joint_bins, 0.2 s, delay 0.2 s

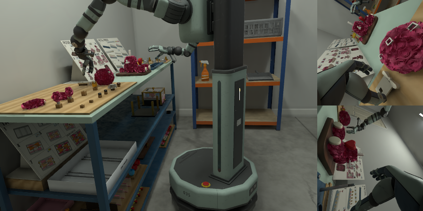R joints 76 39 40 56 -71 -19 -108, 631 -193 899, 81 46 -38, -10 73 67, 81, tips 13 -11 103, 18 89 104, 3 90 105, -11 90 102. L joints 123 43 -13 76 -33 -30 -89, 535 437 861, 20 13 -97, -52 85 0, 63, tips 13 -1 104, 20 -77 105, 5 -77 105, -8 -34 55. Torso joints 708. Base. Camera -676 1107 1026, 67 -68 -28, -72 -69 -7

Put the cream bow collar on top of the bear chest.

128 128 128 128 128 128 128 255 128 128 128 128 128 128 128 128 128 128 128 128 120 129 133 122 127 128 128 198 128 128 128 128 128 128 128 128 128 128 128 128 128 128 128 128
